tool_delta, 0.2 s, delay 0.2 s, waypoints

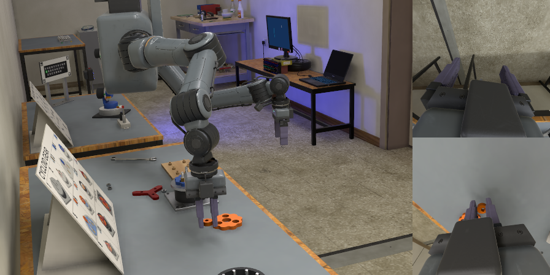R -35 584 1252, 0 100 0, -100 0 -9, 23. L 246 633 2061, 0 100 0, 6 0 -100, 94. Base. Camera 1488, -2 28 96, 100 7 0

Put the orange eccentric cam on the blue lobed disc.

R447507437500499518478 L500500500 B500500500
